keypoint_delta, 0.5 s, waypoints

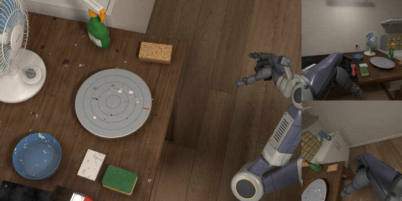R 240 1222 701, -78 57 23, 40 19 89, 72, tips 15 -12 123, 16 105 124, 6 44 75, -10 40 66, -22 39 60. L 70 1241 252, -27 69 67, 91 41 -6, 96, tips 15 12 123, 21 -106 124, 4 -106 125, -13 -107 122, -28 -104 102. Camera 1471, -2 90 44, 100 3 0

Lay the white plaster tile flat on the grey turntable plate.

R501543500502501505498499497t500500500i500500500m500500500r500500500l500500500 L501543500499500501499500501
